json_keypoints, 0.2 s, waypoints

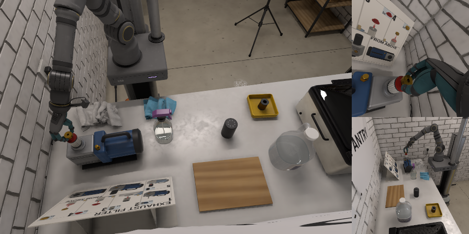R 491 -216 230, 0 1 -100, 79 -61 -1, 20, tips 12 22 104, 19 56 105, 3 55 105. Base. Camera 882 142 923, -51 6 -86, 14 99 -2
{"arm": {"points": [491.0, -216.9, 349.9, 475.1, -203.2, 230.0, 507.0, -227.9, 229.7], "thumb": [12.3, 22.5, 104.2], "index": [18.8, 55.9, 105.1], "middle": [3.0, 54.9, 105.3]}, "base": [0.0, 0.0, 0.000]}

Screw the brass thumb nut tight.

{"arm": {"points": [491.0, -215.4, 350.6, 484.8, -204.1, 230.7, 496.8, -226.7, 230.6], "thumb": [14.6, 35.9, 100.3], "index": [17.7, 46.1, 102.2], "middle": [3.3, 51.2, 104.1]}}
